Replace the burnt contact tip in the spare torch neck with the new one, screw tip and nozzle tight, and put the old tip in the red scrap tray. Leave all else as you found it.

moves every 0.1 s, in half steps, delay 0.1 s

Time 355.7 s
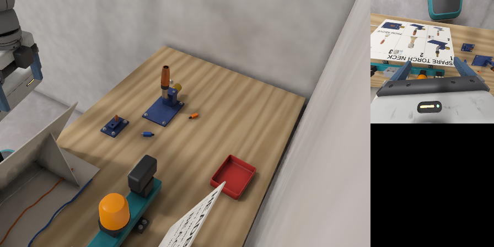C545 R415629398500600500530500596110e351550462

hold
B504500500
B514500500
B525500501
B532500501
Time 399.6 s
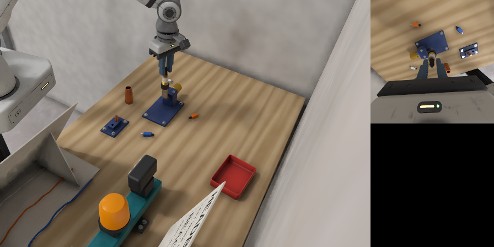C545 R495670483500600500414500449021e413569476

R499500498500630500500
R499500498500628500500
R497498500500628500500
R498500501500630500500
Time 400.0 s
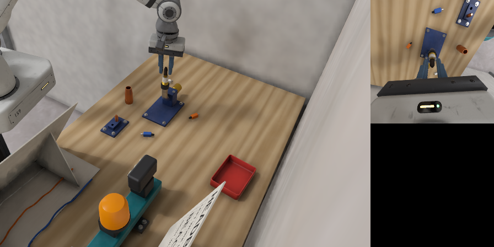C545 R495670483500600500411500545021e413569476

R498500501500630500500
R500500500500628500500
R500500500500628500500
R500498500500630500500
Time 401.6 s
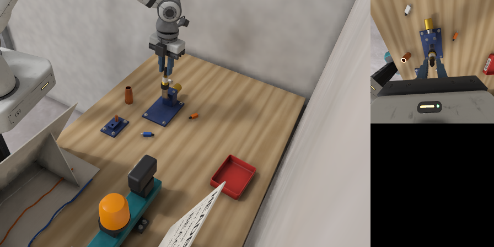C545 R495670482500600500571500429021e413569476

R500500500500534500500
hold
hold
hold
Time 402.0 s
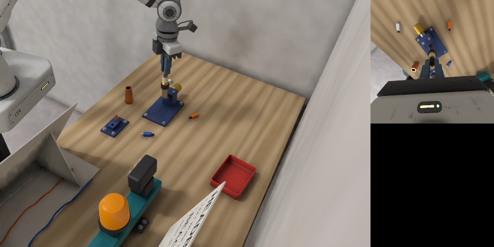C545 R495670482500600500551500414011e413569476

R499500498500492500500
R500500500500450500500
R500502500500404500500
R500502500500376500500
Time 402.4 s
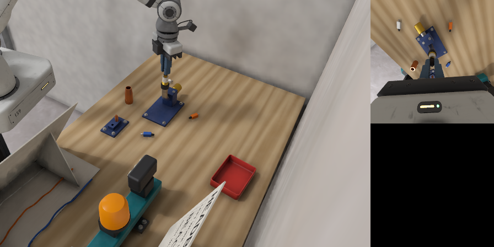C545 R495670482500600500568500427011e413569476

R500502500500372500500
R500502500500372500500
R500502500500372500500
R500502500500370500500
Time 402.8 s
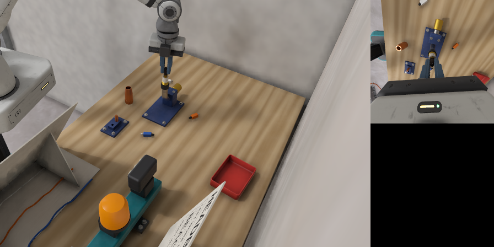C545 R496670482500600500600500506011e413569476

R498502501500370500500
R498502501500370500500
R498502501500372500500
R498502501500372500500
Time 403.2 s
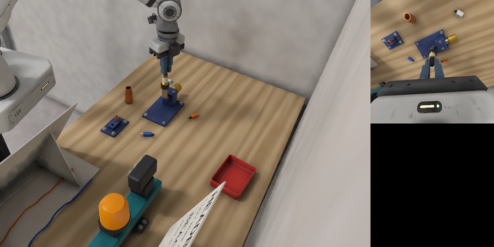C545 R496670483501600500548500588011e413569476

R496502501500372500500
R496502501500370500500
R496502501500370500500
R496502498498370501500
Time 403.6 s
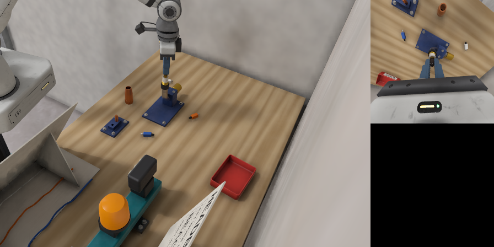C545 R496670483501600501472500596011e413569476

R496502498498372501500
R496500498500372500500
R496502498500370500500
R496502498498370501500
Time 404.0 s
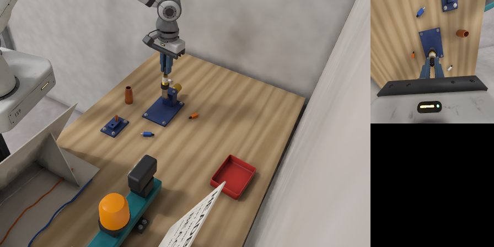C545 R495670483500600501408500539011e412569476

R498502497498370501500
R498502497500372500500
R498502497500372500500
R498502497500372500500
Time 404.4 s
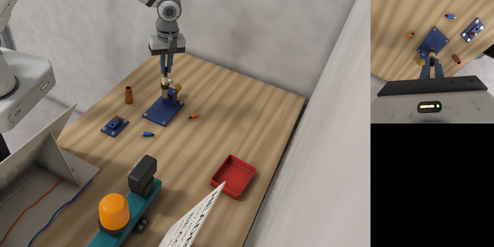C545 R495670483500600500418500443011e413569476

R498502497500378500514
R499502498499420498510
R499502498499466498500
R500500500500494500500
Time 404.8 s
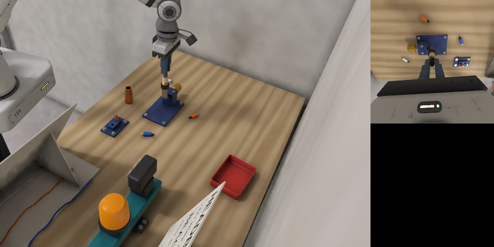C545 R495670482500600500462500408021e412569476

hold
hold
hold
hold
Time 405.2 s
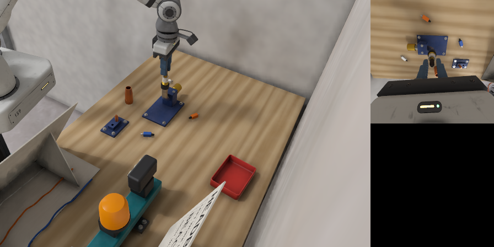C545 R495670482500600500462500407021e413569476

R500500500500550500500
R500500500500600500500
R500500500500626500500
R500500500500628500500
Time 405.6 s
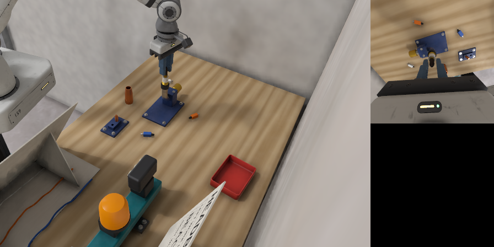C545 R495670482500600500414500449021e413569476

R500498500500630500500
R500500500500630500500
R500500500500628500500
R499502498500628500500
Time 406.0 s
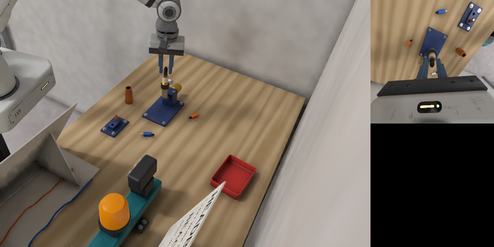C545 R495670483500600500403500524021e413569476

R497500500500630500500
R498500501500630500500
R498498501500630500500
R500498500501628502500
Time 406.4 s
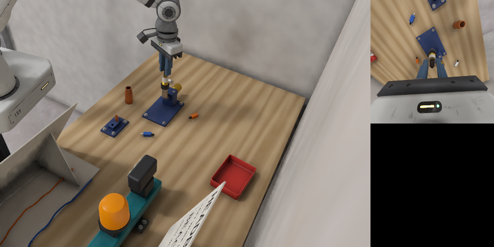C545 R495670483500600500469500595021e412569476

R500496500501628502500
R503498500500628500500
R501500502500630500500
R500500500500630500500
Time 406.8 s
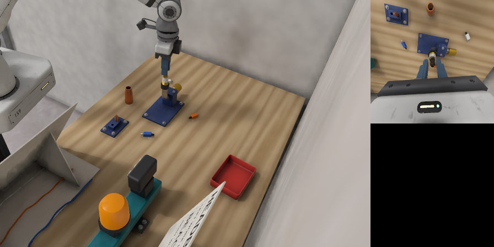C545 R495670483500600500554500584021e413569476

R499500498500630500500
R500500500500628500500
R500500500500628500500
R500500500500630500500
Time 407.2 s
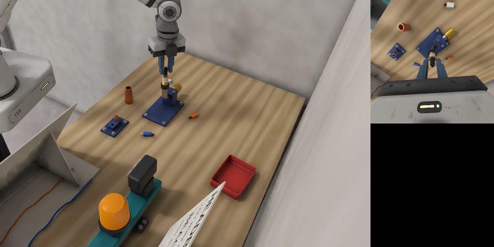C545 R496670483500600500598500522021e413569476

R500500500500630500500
R500500500500628500500
R500498500500628500500
R499498498500622500480
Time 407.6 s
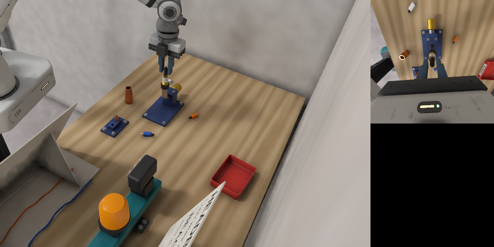C545 R496670482500600500578500438021e413569476

R500498500500580500500
R500500500500534500500
hold
hold
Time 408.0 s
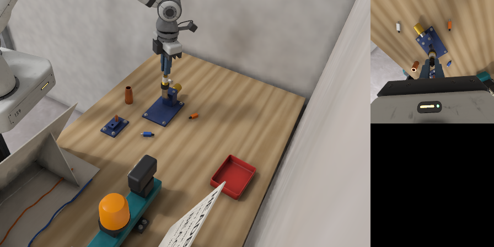C545 R495670482500600500551500414011e413569476

hold
R500500500499490498500
R502500499499450498500
R502500499500404500500
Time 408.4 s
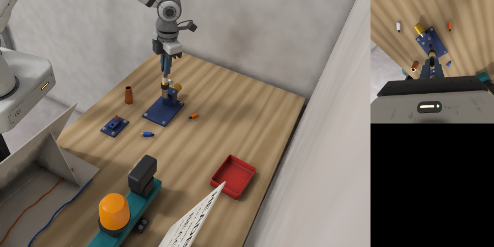C545 R495670482500600500568500427011e413569476

R502500499500378500500
R502500499500372500500
R502500499500370500500
R502500499500370500500
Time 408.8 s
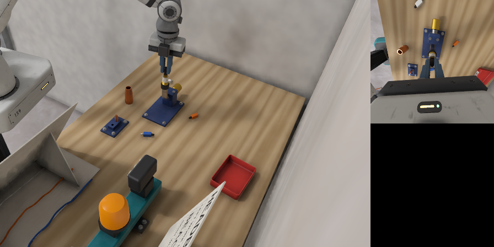C545 R496670483500600500600500507011e413569476

R499500498500370500500
R499502498500372500500
R499502498500372500500
R499502498500372500500
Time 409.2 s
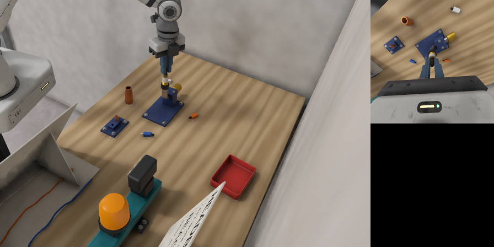C545 R496670483500600500566500575011e413569476

R499500498500370500500
R499500498500370500500
R499500498500370500500
R499500498500372500500
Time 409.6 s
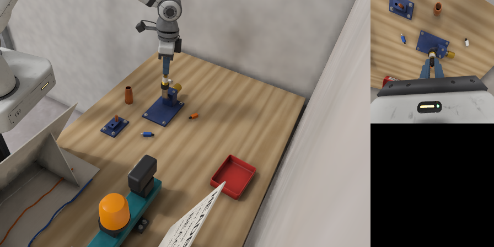C545 R496670483500600501472500596011e413569476

R499500498500372500500
R499500498500370500500
R499500498500370500500
R499500498500370500500
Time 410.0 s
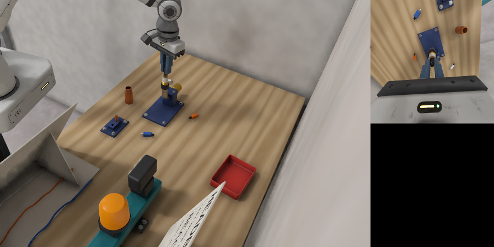C545 R495670483500600500413500549011e413569476

R499500498500372500500
R499500498500372500500
R499500498500370500500
R499500498500370500500
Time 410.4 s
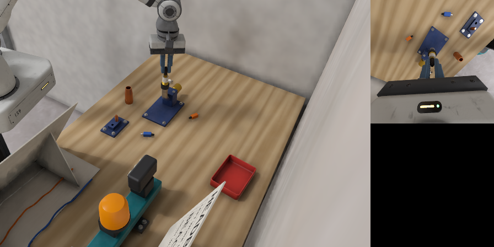C545 R495669483500600500407500463011e413569476

R499500498500372500500
R500500500500380500515
R500500500500420500510
R500500500500466500500
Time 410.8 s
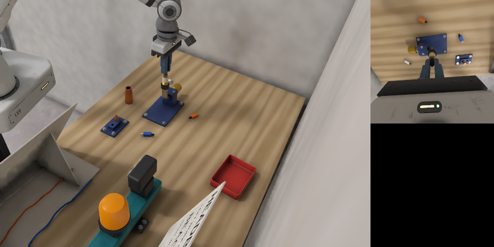C545 R495669483500600500460500408014e413569476

hold
R500500500
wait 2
R500500500500550500500
R500500500500598500500
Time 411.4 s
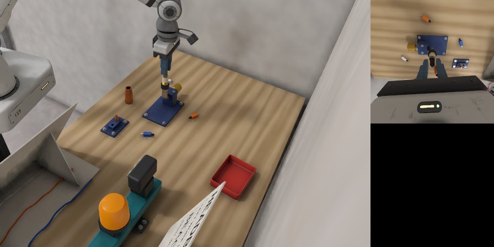C545 R495670483500600500453500412021e413569476

R500500500500626500500
R499500498500628500500
R499498498500630500500
R500498500500630500500
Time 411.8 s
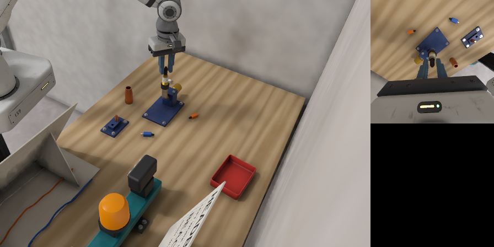C545 R495670482500600500402500480021e413569476

R498498501500630500500
R498500501500628500500
R498500501500628500500
R500500500500628500500
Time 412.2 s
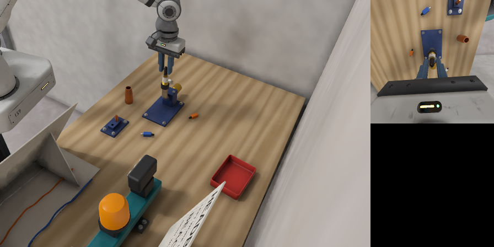C545 R495669483500600500423500564021e412569476

R500500500500630500500
R500500500501630502500
R501500502501630502500
R501500502500628500500
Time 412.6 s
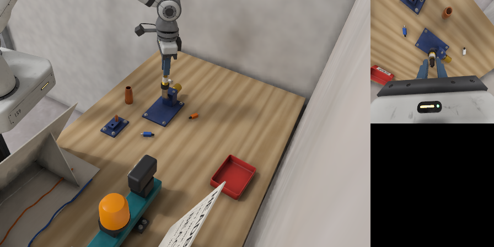C545 R495670483500600501502499600021e413569476

R500500500500628500500
R499498498500630500500
R499500498500630500500
R500500500500628500500
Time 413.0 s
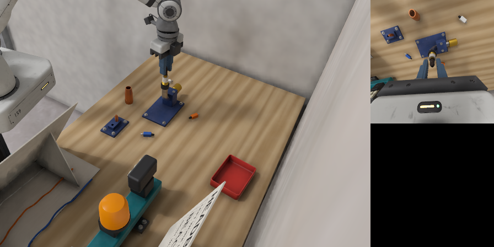C545 R496670483500600500585500552021e413569476

R498500501500628500500
R500498500500630500500
R500500500500630500500
R500500500500628500500
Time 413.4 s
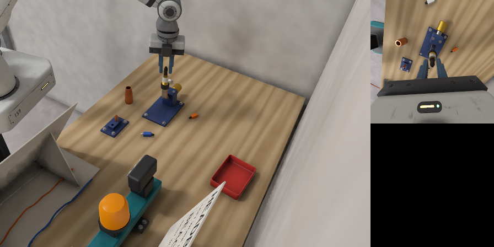C545 R496670483500600500597500477021e413569476

R499500498500628500500
R499498498500622500480
R498498501500580500500
R498500501500534500500
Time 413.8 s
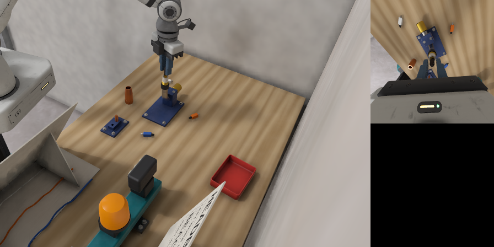C545 R495670482500600500553500415013e413569476

hold
hold
hold
R500500500500490500500
R500500500500450500500
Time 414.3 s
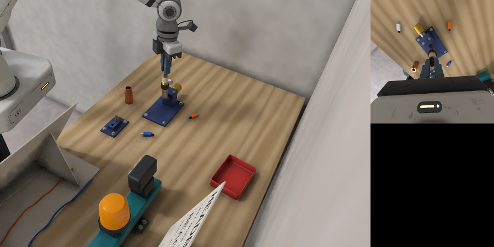C545 R495670482500600500551500414011e413569476

R500500500500404500500
R500500500499378498500
R500500500500372500500
R500500500500372500500
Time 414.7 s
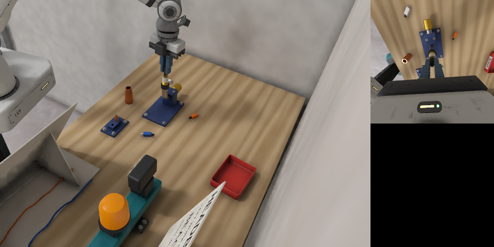C545 R496669482500600500596500473011e413569476

R500500500500370500500
R500500500500370500500
R498500501500370500500
R497500500500372500500
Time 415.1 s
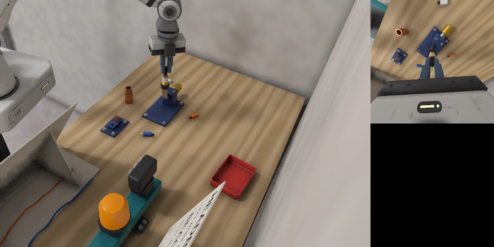C545 R496669483501600500581499559011e413569476

R497500500500372500500
R497500500500372500500
R497500500500370500500
R497500500500370500500
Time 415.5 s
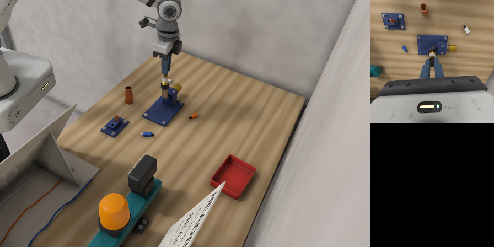C545 R496669483500600501506499600011e413569476

R499500498500370500500
R499500498500372500500
R499500498500372500500
R499500498500370500500
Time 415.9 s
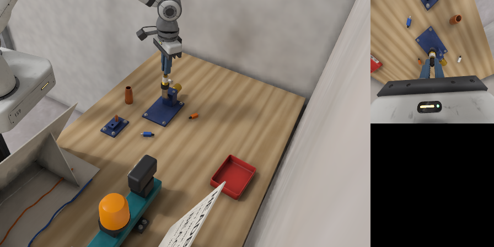C545 R495669483500600501426499567011e413569476

R499498498500370500500
R499500498500370500500
R499500498500372500500
R499500498500372500500
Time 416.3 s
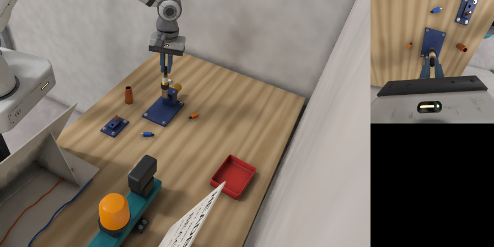C545 R495669483500600500400500495011e413569476

R499500498500372500500
R500500497500370500500
R500500497500378500515
R500500497500420500510
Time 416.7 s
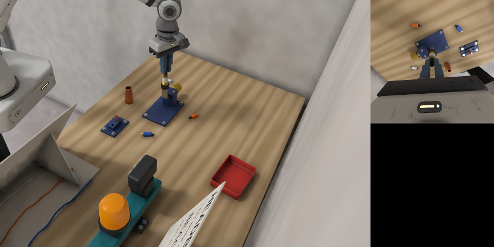C545 R495669483499600500441500419011e413569476

hold
R500500500500494500500
hold
hold
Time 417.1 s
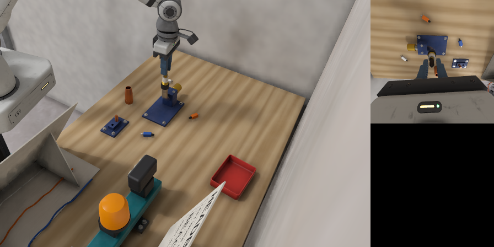C545 R495669482499600500463500407021e413569476

hold
R500498500500550500500
R500498500500600500500
R500500500500628500500
R500500500500628500500
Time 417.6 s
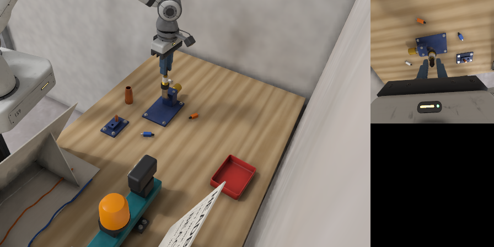C545 R495669482499600500427500431021e413569476

R500500500500628500500
R500500500500630500500
R497500500500630500500
R497500500498630501500
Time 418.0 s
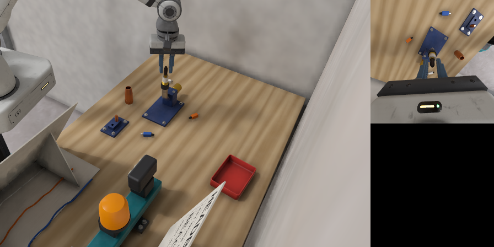C545 R495669483500600501401500514021e412569476

R500498500498628501500
R501498502500628500500
R500500500500628500500
R499500498500630500500
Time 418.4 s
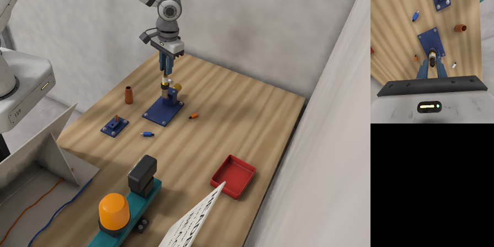C545 R495669483500600500448500585021e412569476

R500500500500630500500
R501500502500630500500
R498500501500628500500
R500500500500628500500
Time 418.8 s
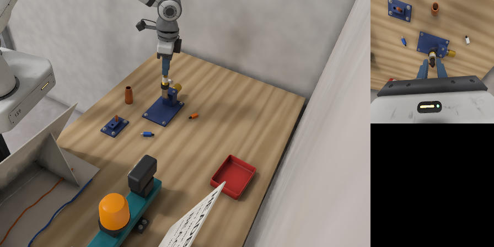C545 R495669483500600500535500594021e413569476

R500500500500628500500
R500498500500630500500
R500498500500630500500
R500498500499630498500
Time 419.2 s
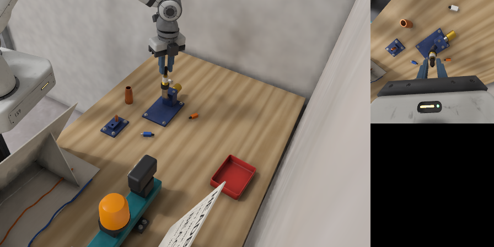C545 R496669483500600500595500532021e413569476

R500500500499628498500
R500500500500628500500
R500500500502630499500
R500500500500622500480
